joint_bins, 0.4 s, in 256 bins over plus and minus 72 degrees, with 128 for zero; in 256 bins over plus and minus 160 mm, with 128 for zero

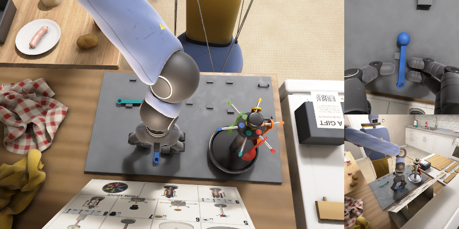R joints 115 13 -124 83 -72 24 57, 873 -69 864, 1 -12 -99, -16 98 -12, 25, tips 0 -25 158, 15 23 160, -15 23 160. Torso joints 530. Base. Camera 1040 48 1555, -37 -12 -92, -21 98 -5

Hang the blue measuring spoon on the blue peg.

128 128 128 128 128 128 129 20 128 132 128 128 123 128 128 123 128 128 128 128 128
